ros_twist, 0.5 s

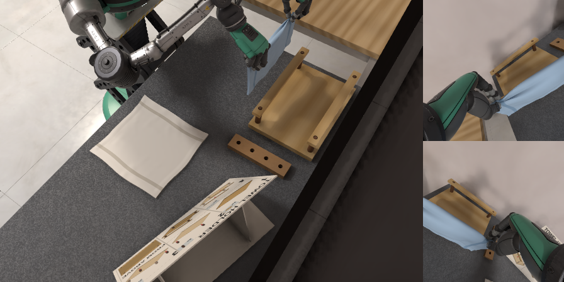R 591 -90 243, 3 0 -100, 100 0 3, 0, tips 15 35 125, 24 49 125, 7 51 127, -10 43 56, -22 42 51. L 592 144 242, 3 0 -100, -100 0 -3, 2, tips 16 -29 124, 23 -46 124, 6 -46 125, -10 -43 56, -22 -42 51. Base. Camera 924 -774 1077, -30 42 -86, 82 57 0

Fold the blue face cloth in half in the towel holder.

right_twist: {linear: {x: 0.054, y: -0.005, z: 0.020}, angular: {x: 0.00, y: 0.00, z: 0.00}}
right_gripper: {position: 0.000}
right_thumb: {thumb_x: 0.000, thumb_y: 0.000, thumb_z: 0.000}
right_index: {index_x: 0.000, index_y: 0.000, index_z: 0.000}
right_middle: {middle_x: 0.000, middle_y: 0.000, middle_z: 0.000}
right_ring: {ring_x: 0.000, ring_y: 0.000, ring_z: 0.000}
right_little: {little_x: 0.000, little_y: 0.000, little_z: 0.000}
left_twist: {linear: {x: 0.054, y: -0.007, z: 0.020}, angular: {x: 0.00, y: 0.00, z: 0.00}}
left_gripper: {position: 0.000}
left_thumb: {thumb_x: 0.000, thumb_y: 0.000, thumb_z: 0.000}
left_index: {index_x: 0.000, index_y: 0.000, index_z: 0.000}
left_middle: {middle_x: 0.000, middle_y: 0.000, middle_z: 0.000}
left_ring: {ring_x: 0.000, ring_y: 0.000, ring_z: 0.000}
left_little: {little_x: 0.000, little_y: 0.000, little_z: 0.000}
cmd_vel: {linear: {x: 0.000, y: 0.000}, angular: {z: 0.000}}
